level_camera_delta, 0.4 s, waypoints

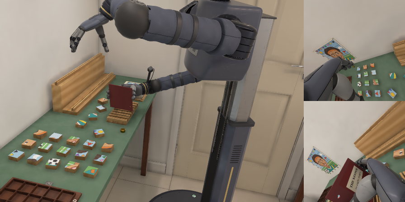R -107 562 1239, -38 9 -92, -92 3 38, 96, tips 15 -22 117, 21 112 120, 4 109 125, -13 112 119, -28 103 103. L -205 288 1036, 0 100 0, 99 0 15, 96, tips 15 12 123, 21 -106 124, 4 -106 125, -13 -107 122, -28 -104 102. Base. Camera 1470, 3 42 91, 100 -8 0

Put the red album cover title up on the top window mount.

R505498537506532493500t498504501i500496501m500492501r501497501l500500500 L500500500 B500500500
